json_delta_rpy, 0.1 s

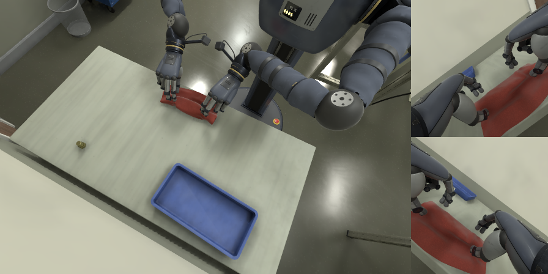R 460 -244 919, 35 20 -91, 87 27 40, 37, tips 15 21 125, 24 73 126, 7 73 126, -10 41 66, -21 39 59. L 439 -108 918, 39 -11 -91, -92 3 -40, 38, tips 15 -20 124, 24 -73 125, 6 -73 125, -10 -40 67, -21 -39 60. Camera 756 48 1536, -33 -16 -93, -54 84 5

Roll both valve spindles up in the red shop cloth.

{"right": {"position": {"x": -0.6, "y": 0.6, "z": -1.1}, "grip": 0.29, "thumb": {"thumb_x": 0.2, "thumb_y": 7.1, "thumb_z": 0.0}, "index": {"index_x": 0.0, "index_y": -7.1, "index_z": 0.0}, "middle": {"middle_x": 0.0, "middle_y": -6.0, "middle_z": 0.0}}, "left": {"position": {"x": -1.5, "y": -0.1, "z": -1.8}, "grip": 0.30, "thumb": {"thumb_x": -0.1, "thumb_y": -7.8, "thumb_z": 0.5}, "index": {"index_x": 0.2, "index_y": 4.2, "index_z": 0.7}, "middle": {"middle_x": 0.0, "middle_y": 5.1, "middle_z": 0.0}}}
